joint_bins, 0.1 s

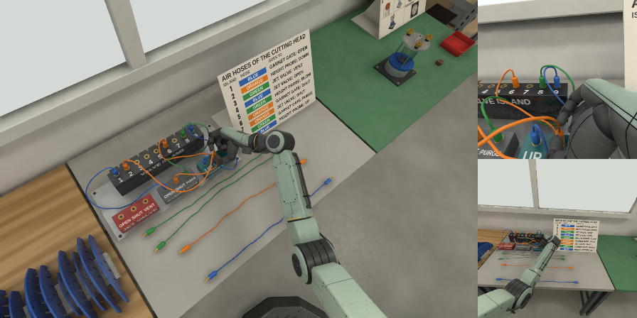R joints 19 38 66 43 -72 -4, 807 -46 68, 7 63 -77, 100 -6 4, 7, tips 22 38 128, 25 76 130, 8 52 88, -13 49 78. Torso joints 614. Base. Camera 384 187 948, 36 -30 -88, -52 -85 7

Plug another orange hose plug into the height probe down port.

128 128 130 128 127 129 17 128 128 128 128 128 128 128 128 128 128 128 128 128 128 128 128
